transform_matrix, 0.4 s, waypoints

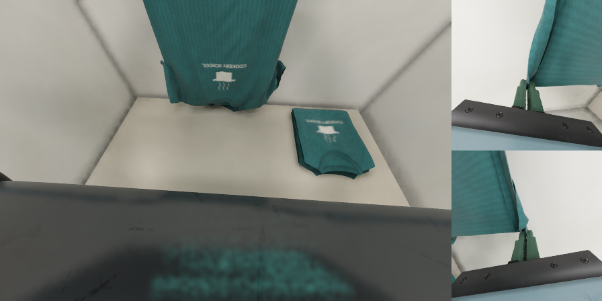R 689 -162 1420, 95 12 -28, 28 0 96, 3. L 685 272 1422, 96 8 -28, -28 0 -96, 5. Base. Camera 140 4 1374, 53 4 -85, 7 -100 0
right matrix: -0.121 0.277 0.953 0.689 0.992 0.004 0.124 -0.162 0.030 0.961 -0.275 1.420; gripper: 0.003
left matrix: 0.074 -0.282 0.956 0.685 -0.997 0.004 0.078 0.272 -0.026 -0.959 -0.281 1.422; gripper: 0.005
base: 0.000 0.000 0.000

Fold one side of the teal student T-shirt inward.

right matrix: -0.117 0.382 0.917 0.647 0.992 0.005 0.125 -0.161 0.043 0.924 -0.379 1.384; gripper: 0.000
left matrix: 0.070 -0.379 0.923 0.643 -0.997 0.005 0.077 0.273 -0.033 -0.925 -0.378 1.385; gripper: 0.007
